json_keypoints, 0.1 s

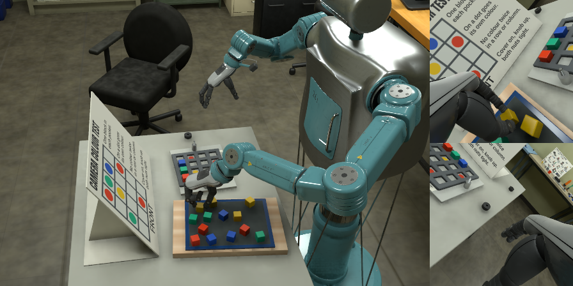R 353 -323 78, -11 0 -99, 99 0 -11, 96, tips 15 -12 123, 21 106 124, 4 106 125. L 560 134 50, 0 0 -100, -91 42 0, 7, tips 15 -30 124, 15 -61 126, 6 -44 71. Base. Camera 837 1112 1024, -25 -76 -60, -95 30 2
{"right": {"points": [366.0, -322.8, 196.9, 295.3, -322.7, 83.9, 410.6, -322.6, 71.3], "thumb": [15.0, -12.0, 123.1], "index": [21.2, 105.7, 124.2], "middle": [4.0, 106.3, 125.3]}, "left": {"points": [560.0, 134.8, 170.3, 547.6, 140.2, 50.3, 572.3, 128.8, 50.3], "thumb": [15.0, -30.2, 124.1], "index": [15.4, -60.6, 125.5], "middle": [6.4, -44.0, 70.6]}, "base": [0.0, 0.0, 0.000]}

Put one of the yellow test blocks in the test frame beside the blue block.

{"right": {"points": [365.8, -322.7, 196.7, 295.1, -322.6, 83.7, 410.4, -322.5, 71.1]}, "left": {"points": [560.2, 129.7, 186.3, 551.1, 133.5, 66.3, 569.3, 125.2, 66.3], "thumb": [16.2, -45.5, 119.4], "index": [17.6, -46.1, 120.7], "middle": [6.5, -44.0, 67.6]}, "base": [0.0, 0.2, 0.000]}
